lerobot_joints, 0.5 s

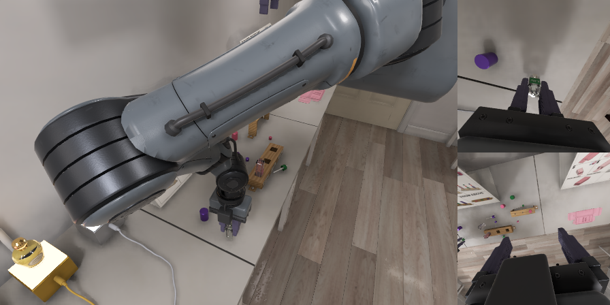R joints -14 135 20 121 -64 36 144, 396 -359 1257, 0 0 -100, 0 -100 0, 94. L joints 67 57 -123 124 -48 -38 -118, 226 266 844, 0 0 -100, -99 -11 0, 24. Torso joints 616. Camera 46 624 1440, 35 -68 -64, -89 -46 0
{"right_j1.pos": -14.1, "right_j2.pos": 135.1, "right_j3.pos": 19.6, "right_j4.pos": 121.2, "right_j5.pos": -63.9, "right_j6.pos": 36.0, "right_j7.pos": 143.6, "right_grip.pos": 100, "left_j1.pos": 67.0, "left_j2.pos": 57.4, "left_j3.pos": -123.2, "left_j4.pos": 124.0, "left_j5.pos": -48.4, "left_j6.pos": -37.6, "left_j7.pos": -117.9, "left_grip.pos": 25, "t1.pos": 615.9}

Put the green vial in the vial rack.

{"right_j1.pos": -14.1, "right_j2.pos": 135.1, "right_j3.pos": 19.6, "right_j4.pos": 121.2, "right_j5.pos": -63.9, "right_j6.pos": 36.0, "right_j7.pos": 143.6, "right_grip.pos": 100, "left_j1.pos": 69.7, "left_j2.pos": 58.8, "left_j3.pos": -122.1, "left_j4.pos": 127.9, "left_j5.pos": -53.0, "left_j6.pos": -36.9, "left_j7.pos": -114.5, "left_grip.pos": 20, "t1.pos": 615.9}
